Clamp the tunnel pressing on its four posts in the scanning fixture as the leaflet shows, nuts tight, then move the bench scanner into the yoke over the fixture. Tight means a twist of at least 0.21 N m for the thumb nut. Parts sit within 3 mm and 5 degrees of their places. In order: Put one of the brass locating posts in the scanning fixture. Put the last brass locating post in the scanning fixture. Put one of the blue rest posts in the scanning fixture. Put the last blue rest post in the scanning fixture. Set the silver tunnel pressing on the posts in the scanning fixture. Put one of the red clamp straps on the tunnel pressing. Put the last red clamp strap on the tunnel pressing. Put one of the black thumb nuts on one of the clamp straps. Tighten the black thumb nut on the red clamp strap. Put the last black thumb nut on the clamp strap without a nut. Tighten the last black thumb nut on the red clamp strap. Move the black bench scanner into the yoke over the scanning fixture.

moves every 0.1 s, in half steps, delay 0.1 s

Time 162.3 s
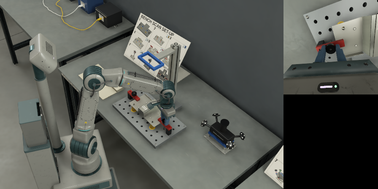C545 R535857560500600500455500589028e450777554

R499500498500500500510
hold
hold
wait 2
R500498500500490500500
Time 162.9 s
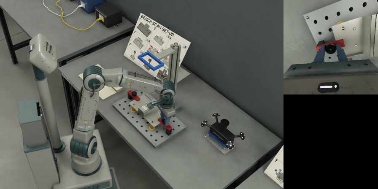C545 R535857560500600500456500590038e450777554

R500500500500450500500
R500500500500406500500
R500500500501386502500
R501500502501382502500
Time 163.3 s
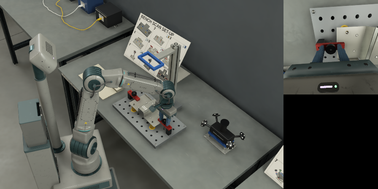C545 R535857560500600500420500560038e451776550

R500500500500382500500
R500498500502382499500
R500498500500382500500
R500500500500382500500
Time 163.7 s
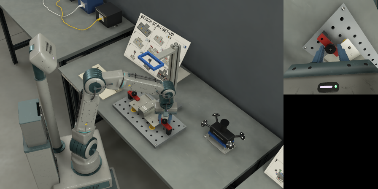C545 R535857560499600500402499478038e451775547

R500500500500382500500
R502500499500382500500
R501500502500380500500
R500500500500380500500e502500499
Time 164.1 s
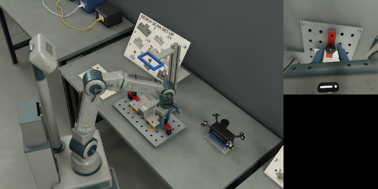C545 R535857560500600499454499411038e452775544

R499500498500382500500
R500500500500382500500
R500498500500382500500
R500500500500382500500
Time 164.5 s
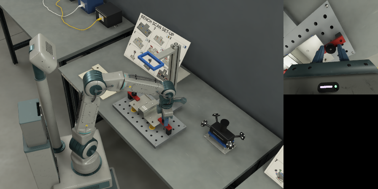C545 R535857560500600500539500408038e452775543

R500500500500382500500
R500500500500382500500
R500498500499382498500
R500500500499382498500
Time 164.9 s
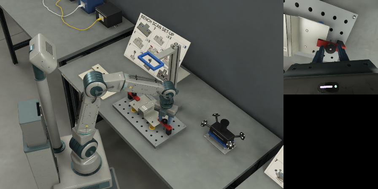C545 R535857560500600500595500470038e452775542

R500500500500380500500
R500500500500380500500
R500500500500382500500
R500500500500390500500
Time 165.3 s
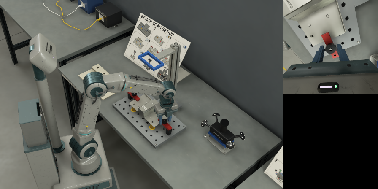C545 R535857560501600500584499554038e453775540

R502500499500430500500
R500500500500474500500
hold
hold
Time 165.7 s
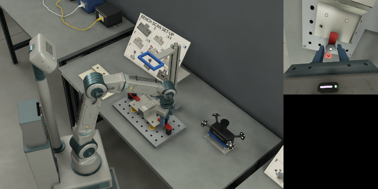C545 R535857560500600501554499584038e453775540

R500500500500500500462
hold
hold
hold
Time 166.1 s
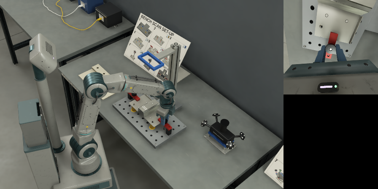C545 R535857560500600500554499584028e453775540

R500498500500508500500
R500498500500550500500
R500498500500594500500
R500498500500614500500e496500511
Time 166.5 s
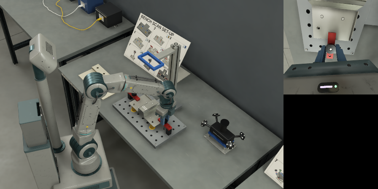C545 R535857560501600500580499560028e453775540

R499498498500618500500
R499498498500618500500
R499498498500618500500
R500498500500618500500
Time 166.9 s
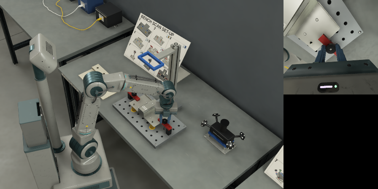C545 R535857560501600500598499478028e452775542

R500498500500618500500
R500498500500618500500
R499498498500620500500
R499498498500620500500
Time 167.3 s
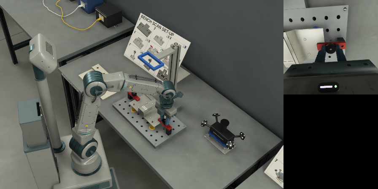C545 R535857560500600499546499411028e452775543

R499500498500618500500
R499498498500618500500e496502514
R499498498500618500500
R499498498500618500500
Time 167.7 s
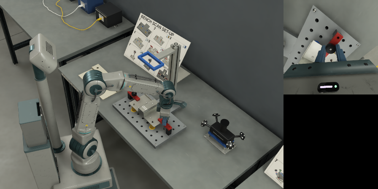C545 R535857560500600499462499408028e451775545

R499498498500620500500
R499498498500620500500
R500498500500618500500
R500498500500618500500
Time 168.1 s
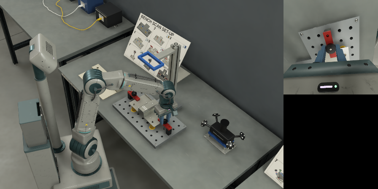C545 R535857560499600500405499470028e451775547

R499498498500618500500
R499498498500618500500e497502521
R499498498500618500500
R499498498500620500500
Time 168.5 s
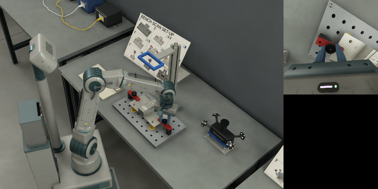C545 R535858560500600500416499554028e450776551

R499498498500612500500
R499498498500570500500
R499498498500526500500
hold
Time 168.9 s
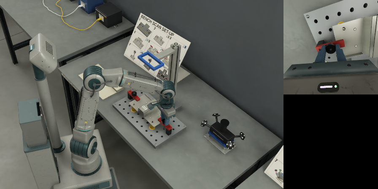C545 R535858560500600501455499589028e450776554

hold
R499498498500498500514
R499498498500498500510
hold
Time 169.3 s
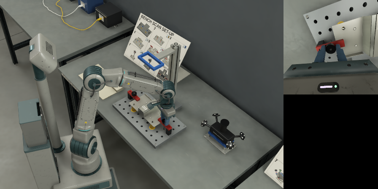C545 R535857560500600501455499589038e450776553

hold
R501500502500492500500
R500500500500452500500
R500500500500408500500
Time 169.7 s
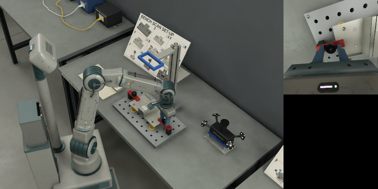C545 R535857560500600500442500582038e450776553

R500500500500386500500
R500500500500382500500
R500500500500382500500
R500500497500382500500
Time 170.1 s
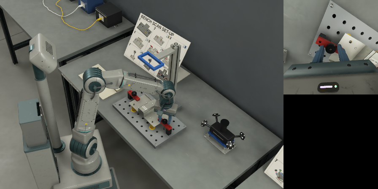C545 R535857560500600500401500511038e451775548

R500500500500382500500
R500500500501382502500
R500498500500380500500
R500500500500380500500
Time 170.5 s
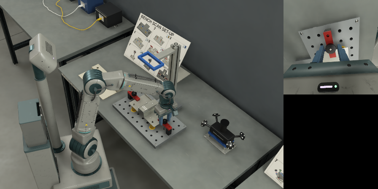C545 R535857560500600500428500430038e451775545

R500500500500382500500
R500500500500382500500
R500498500500382500500
R500500500500382500500
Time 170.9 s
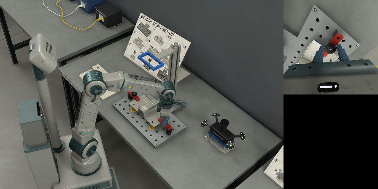C545 R535857560500600500507500400038e452775543

R500500500500382500500e500502500
R500500500499382498500
R498498501499382498500
R499498498500382500500
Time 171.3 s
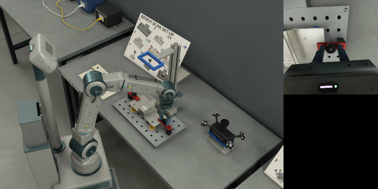C545 R535857560501600499581499441038e452775542

R500500500500382500500
R501500502500380500500
R500500500500380500500
R499500498500382500500
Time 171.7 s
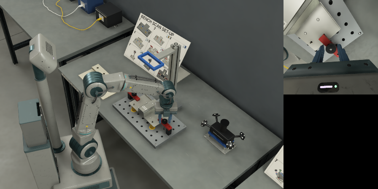C545 R535857560501600500597499525038e452775541

R499500498500382500500
R500500500500390500500
R502500499500430500500
R500500500500474500500
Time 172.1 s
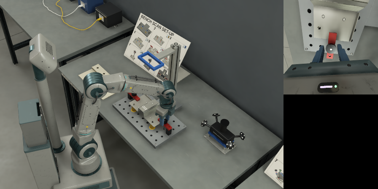C545 R535857560500600501556499583038e453775540

hold
hold
R500500500500500500462
hold
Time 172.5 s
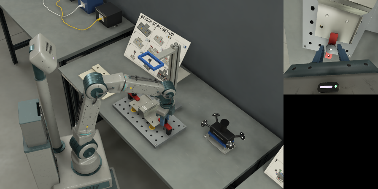C545 R535857560500600501554499584028e453775540

hold
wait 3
R500500500500548500500
R500500500500596500500
R500500500500616500500
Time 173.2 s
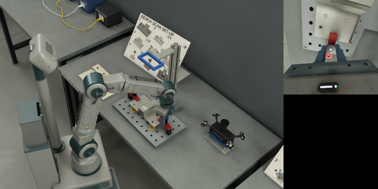C545 R535857560500600501572499569028e453775540

R500500500500618500500e497500513
R500498500500618500500
R501498502500618500500
R501498502500618500500
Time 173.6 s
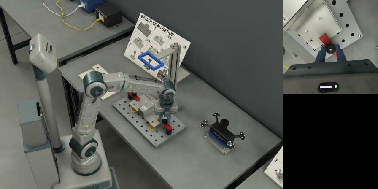C545 R535857560501600500600499490028e452775542

R502498499500616500500
R502498499500616500500
R502498499500618500500
R502498499500618500500
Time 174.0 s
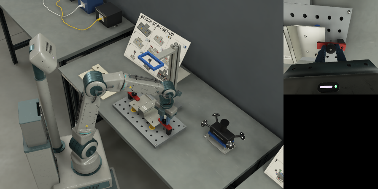C545 R535857560500600499557499418028e452775543

R502498499500618500500
R502498499500618500500
R502498499500616500500
R502498499500616500500e497502515
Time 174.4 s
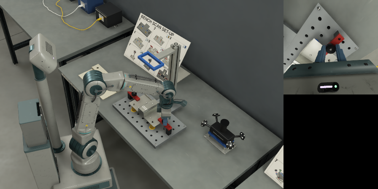C545 R535857560500600499475499403028e452775544

R502498499500618500500
R500498500500618500500
R500498500500616500500
R500498500500608500500
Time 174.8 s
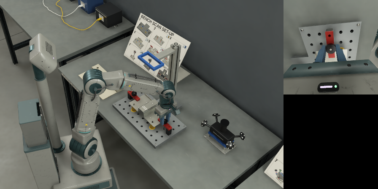C545 R535857560499600500410499456028e451775547

R500498500500600500500
R500498500500592500500
R500498500500588500500
R500498500501584502500e499502517
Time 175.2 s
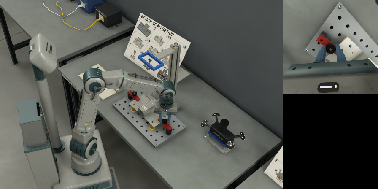C545 R535857560500600500403500526028e451776549

R500498500501578502500
R500498500500570500500
R499498498500562500500
R499498498500538500500
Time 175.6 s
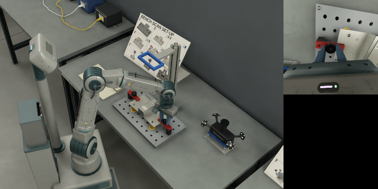C545 R535857560499600501429499571029e450776552

R500498500500516500500
hold
hold
R500500500500500500540
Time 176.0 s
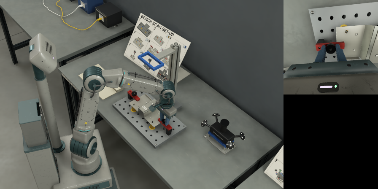C545 R535857560499600501438499578029e450776552

R500500500500500500540
R500500500500502500537
hold
hold
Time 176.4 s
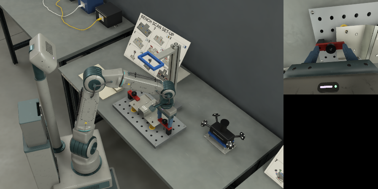C545 R535857560499600501438499579074e450776552

hold
R500496500
R500478497500498500500
R503460495500494500500
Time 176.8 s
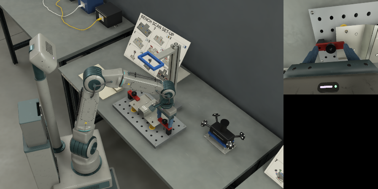C545 R535856560499600501438499578074e450776551

R510460484500476500500
R520472470500454500500
R532480455500430500500
R540484445500414500500
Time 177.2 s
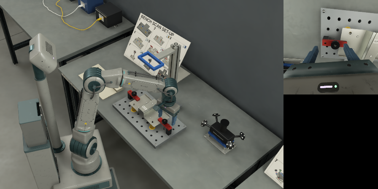C545 R539849554499600501416499555074e452776549

R543486446500408500500
R543486448500404500500
R545486454500402500500
R547486463500404500500
